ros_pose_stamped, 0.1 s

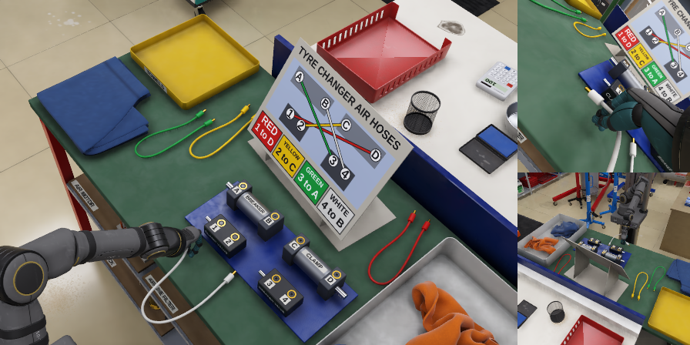R 500 192 29, -1 0 -100, 99 13 -1, 0, tips 12 40 104, 20 39 105, 2 37 105. Base. Camera 124 -452 1315, 41 45 -80, 77 -63 4
pose: {position: {x: 0.5004, y: 0.1923, z: 0.0288}, orientation: {x: -0.660, y: -0.751, z: 0.002, w: 0.002}}
gripper: {position: 0.0000}
thumb: {thumb_x: 0.0120, thumb_y: 0.0404, thumb_z: 0.1038}
index: {index_x: 0.0202, index_y: 0.0393, index_z: 0.1046}
middle: {middle_x: 0.0024, middle_y: 0.0374, middle_z: 0.1050}
base: {forward: 0.0000, left: 0.0000, turn_left: 0.000}

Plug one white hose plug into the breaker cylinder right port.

pose: {position: {x: 0.5026, y: 0.2263, z: 0.0288}, orientation: {x: -0.666, y: -0.746, z: 0.000, w: -0.001}}
thumb: {thumb_x: 0.0143, thumb_y: 0.0523, thumb_z: 0.0994}
index: {index_x: 0.0167, index_y: 0.0309, index_z: 0.1005}
middle: {middle_x: 0.0041, middle_y: 0.0332, middle_z: 0.1020}
base: {forward: -0.0001, left: 0.0002, turn_left: 0.001}
